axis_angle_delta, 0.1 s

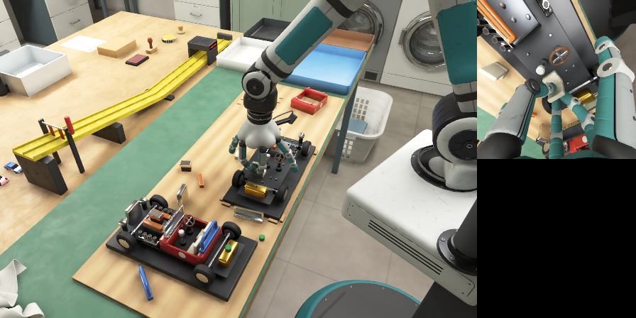R 430 198 85, -1 1 -100, -39 92 1, 11, tips 0 -13 146, 92 -30 144, 8 11 146, -8 11 146, -91 -30 144. Base. Camera -86 715 730, 57 -50 -65, -66 -75 0

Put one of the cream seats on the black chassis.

position: 0.2 -0.1 1.9; rotation: -0.01 -0.04 -1.00 0.7; gripper: 2.8; thumb: 0.0 -1.0 0.1; index: 1.2 -0.4 -0.7; middle: 0.6 0.7 0.1; ring: -0.6 0.8 0.1; little: -1.4 -0.4 -0.8
